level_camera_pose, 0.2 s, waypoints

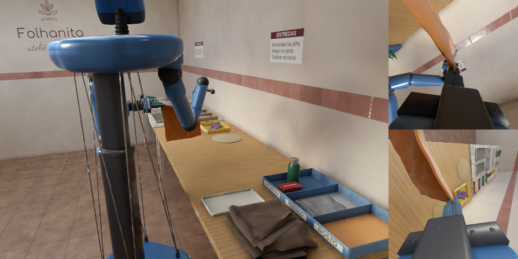R 4 348 1935, -20 67 72, -18 -74 64, 3. L -241 353 1869, 96 4 26, -17 -67 72, 3. Base. Camera 720, -1 28 96, 100 4 0
R501587734480567572482426564003 L440588717596504526483433572003 B500500500

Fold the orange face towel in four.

R501592734480567572482426564001 L439593717596504526483433572000
